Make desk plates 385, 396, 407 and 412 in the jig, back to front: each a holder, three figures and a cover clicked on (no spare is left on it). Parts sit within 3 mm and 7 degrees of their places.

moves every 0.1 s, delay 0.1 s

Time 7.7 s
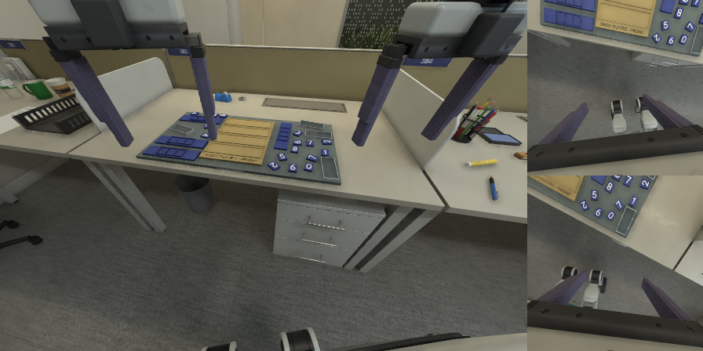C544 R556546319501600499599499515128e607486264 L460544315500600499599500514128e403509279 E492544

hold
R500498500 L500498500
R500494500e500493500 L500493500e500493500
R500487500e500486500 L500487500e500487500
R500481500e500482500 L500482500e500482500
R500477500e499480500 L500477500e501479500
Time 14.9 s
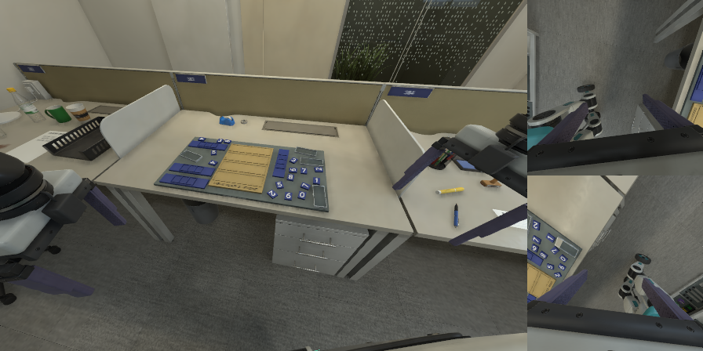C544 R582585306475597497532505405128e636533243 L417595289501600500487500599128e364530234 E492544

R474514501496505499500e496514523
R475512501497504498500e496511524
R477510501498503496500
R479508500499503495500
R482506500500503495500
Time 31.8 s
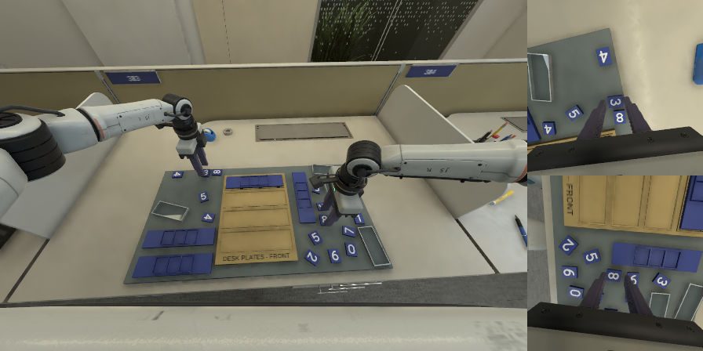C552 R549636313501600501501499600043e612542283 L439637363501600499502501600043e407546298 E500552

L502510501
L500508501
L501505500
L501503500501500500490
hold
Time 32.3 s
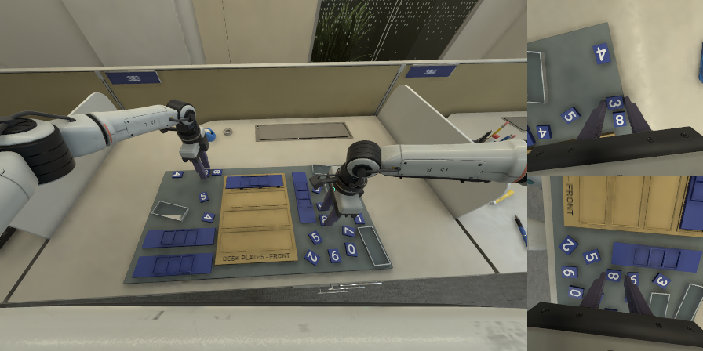C552 R549636313501600501501499600043e612542283 L440642363501600499503501600043e409549298 E500552

hold
hold
hold
L500500500
hold
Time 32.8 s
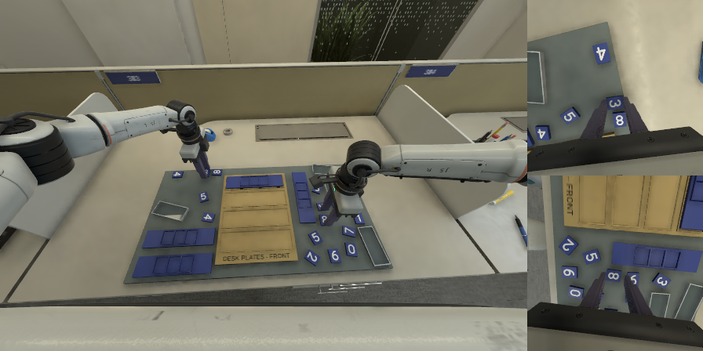C552 R549636313501600501501499600043e612542283 L440642363501600500503500600037e409549298 E500552

L500497500500500500496
L500492500
L503482499
L509475498
L520475494499499500500
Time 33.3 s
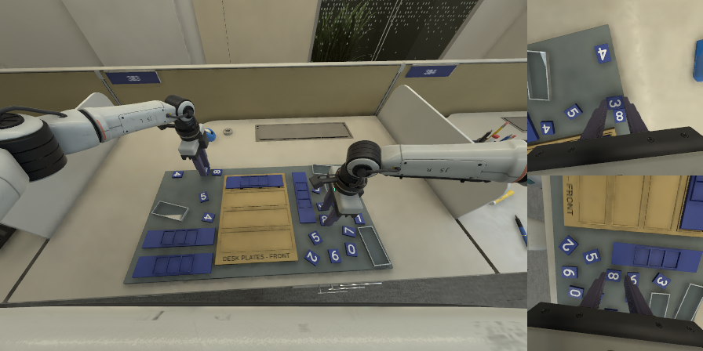C552 R549636313501600501501499600043e613542283 L441636363501600500503500600037e408547298 E500552

L532481489499498500500e507486504
L544489485500498500500
L553495484500497500500
L557500483500497500500
L554504483500497500500
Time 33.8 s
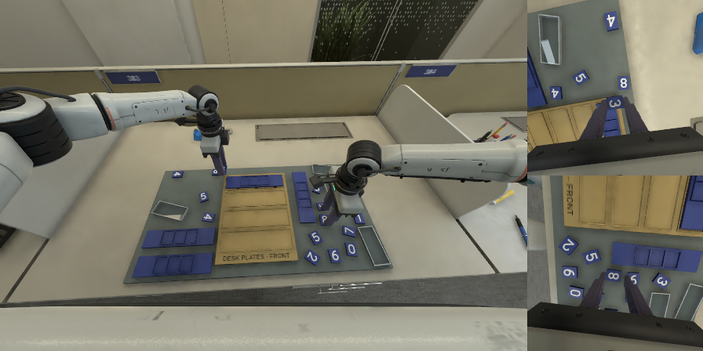C552 R549636313501600501501499600043e613542283 L460629357501600500499500600037e413541300 E500552

L543507485500497499500
L530507489
L516506494
L506504498
hold
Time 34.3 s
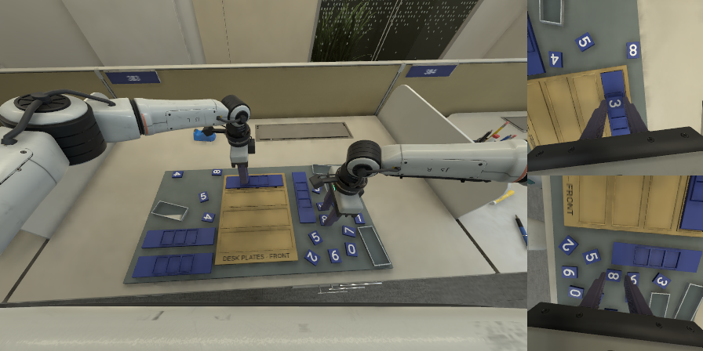C552 R549636313501600501501499600043e612542283 L480632350501600500495500600037e424543303 E500552

hold
hold
R500505498 L499504500
R501510496 L499509501
R501511496 L500510501500499500500
R500509498 L500509500
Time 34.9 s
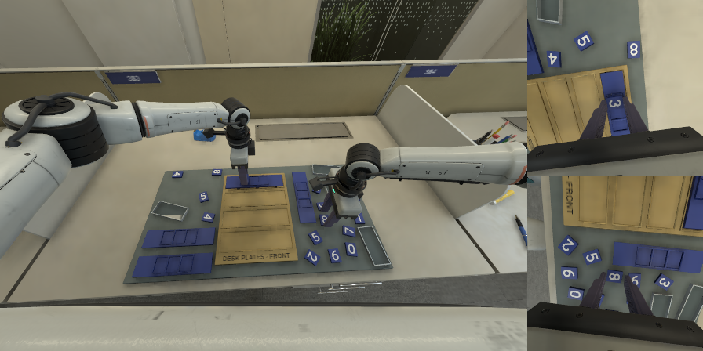C552 R549638312501600500500500600043e613543283 L480634350501600500495500600037e425544303 E500552

R500507499 L500507500
R501504499500500500491 L500504500500500501514
L500502500500500501512
R500500500 L500501500500500500500
hold
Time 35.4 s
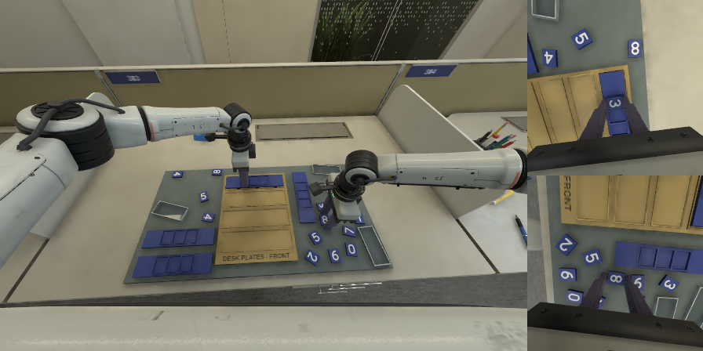C552 R550641311501600501501499600043e612544283 L480637350501600500494500600047e426546303 E500552

hold
hold
hold
hold
R500500500500500500496 L500499500
R500497500 L500498500
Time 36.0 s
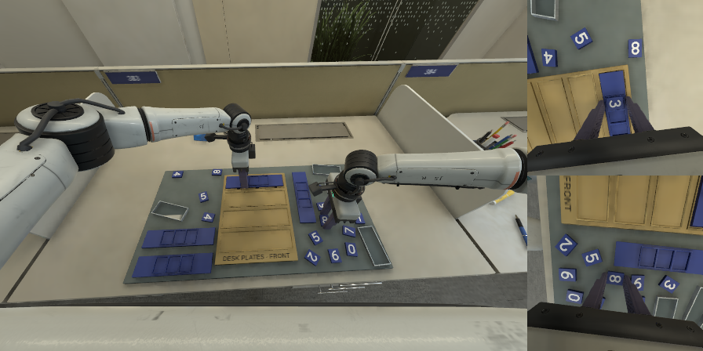C552 R549641311501600501501499600038e612544283 L480638350501600500494500600049e426546303 E500552

R500492500 L500496500
R498483501 L498491499
R494476504 L494487497500499500495
R482475512 L482488492500495500500
R470479519500499499500 L469490488500491500500
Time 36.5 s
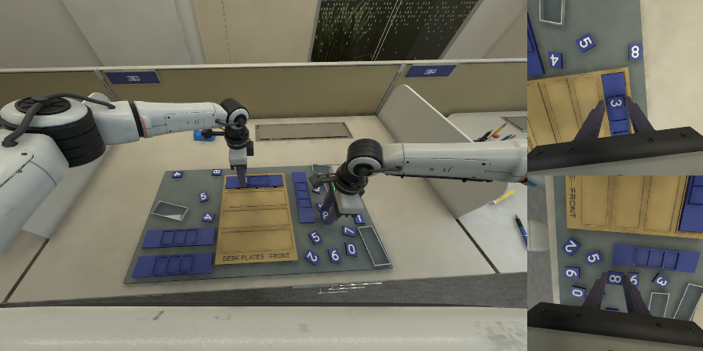C552 R547633313501600501501499600038e613541283 L478633349501600500493500600049e423544303 E500552

R459486526500498499500e462495530 L458494485500489500506
R452493531500498500500e454499531 L451498482499487500500
R450497533501498501500e450502528 L450503479499486500500
R450499532501498501500e450503523 L453508478499487500500
R449500533 L462513482499490500500
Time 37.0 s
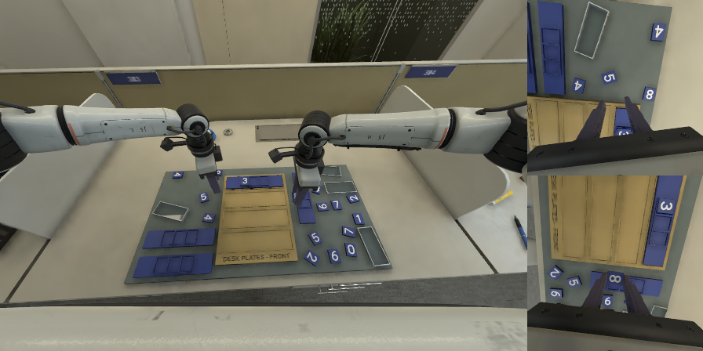C552 R523628328502600500497500600038e591541298 L453633340501600501470500595044e400540295 E500552

R448501535501498500500 L472515488499493500500
R447505534 L485511494
R448508531502499501500 L495506498500499500500
R458509525502499501500 L499502500
R471509517502499500500
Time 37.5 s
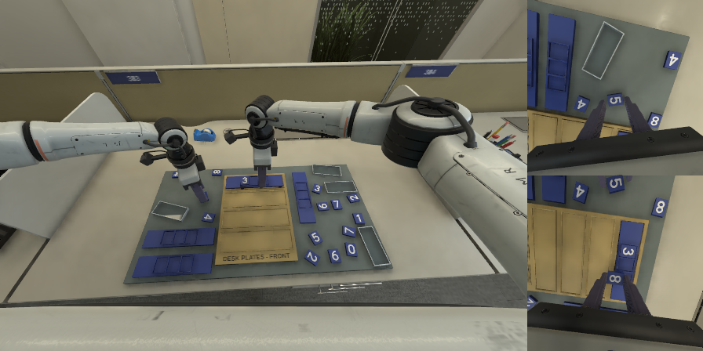C552 R494630345502600499494501600038e557545304 L443637335502600501461500592044e390541288 E500552

R486507510
R497505505
hold
R501501501
hold
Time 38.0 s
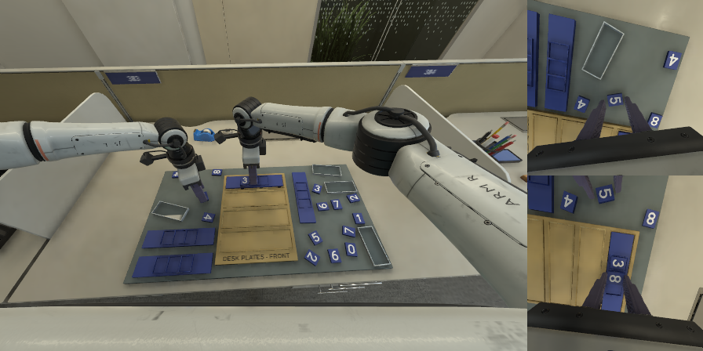C552 R489632349502600501494499600038e545548303 L443637335501600500461500592044e390541288 E500552

hold
R502504501500499500500 L499504500e502497502
R503508501 L499508501499499500500e505500504
R503509501 L500509501e503503502
R501508501 L500508500e502505501
R500507501 L499506500
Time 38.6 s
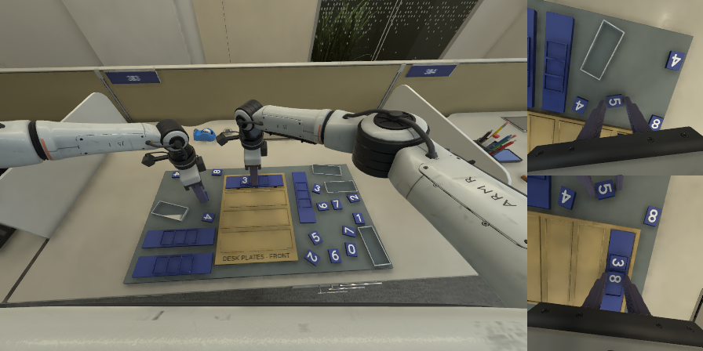C552 R490635349502600501493499600038e546549303 L443640335501600499460501592044e391541289 E500552

R500504501500500500514 L499503500501500500489
R500503501500500500512
hold
hold
hold
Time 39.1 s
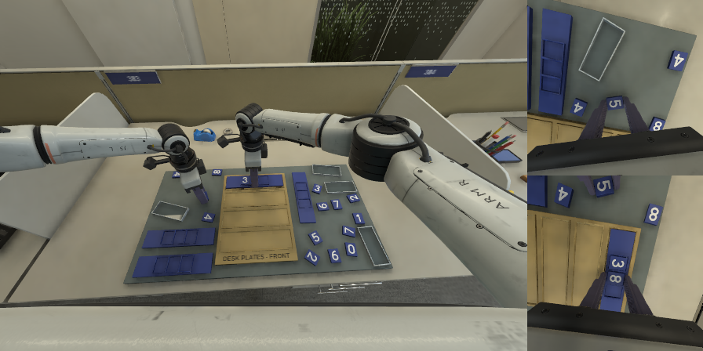C552 R490637350502600501493499600052e544551302 L442642335501600500460500592037e391543289 E500552

R500500500
L500499500500500500496
R501498500 L500497500
R501495500 L501492500
R503491501 L501483500
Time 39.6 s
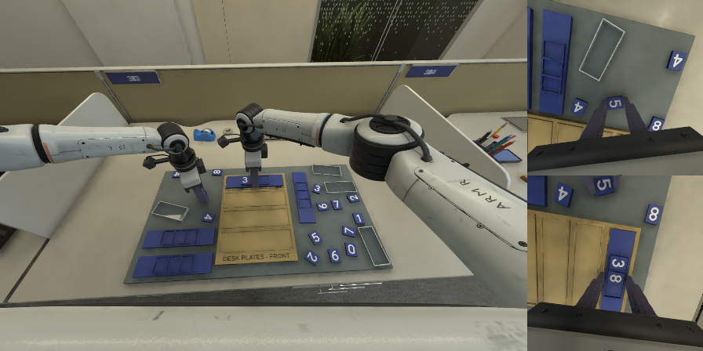C552 R490637350502600501493499600050e545550302 L442641335501600500460500592037e391542289 E500552

R508488502500501500506 L500476500
R520487505 L502475501
R535489508500502500500 L507480502499501501500
R550495512500504500500 L520489506499504501500
R560500514499504500500 L535497511500507500500
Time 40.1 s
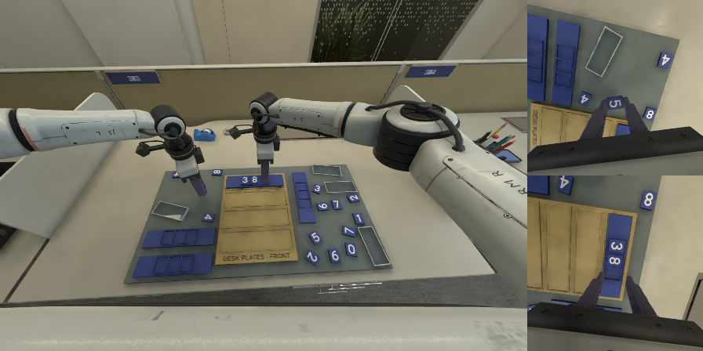C552 R502631353502600502496499600056e554546304 L445630336501600500462500592037e390537288 E500552

R564502515499504500500 L549500515500509500500
R564501515500504500500 L557500517500510500500
R563500515500504500500 L559500517501511500500
R562499514500504500500 L558500517501511500500
R560502513500504500500 L558503518501511499500
